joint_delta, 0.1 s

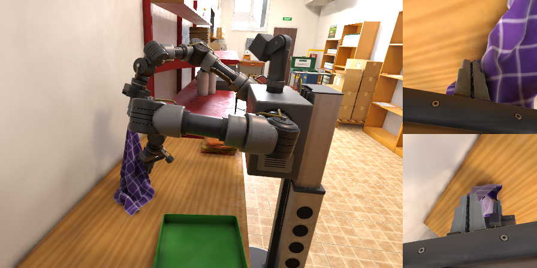R joints 124 8 -114 75 -63 25 22, 648 -63 1104, 29 18 -94, -60 -73 -32, 2. L joints 98 9 -109 100 -62 -13 146, 550 19 863, 30 -17 -94, 56 83 3, 2. Torso joints 678. Base. Camera 224 930 1414, 10 -93 -36, -99 -12 4

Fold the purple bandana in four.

R520546507543473526559498 L542549502559506542432503 T499 B500500500
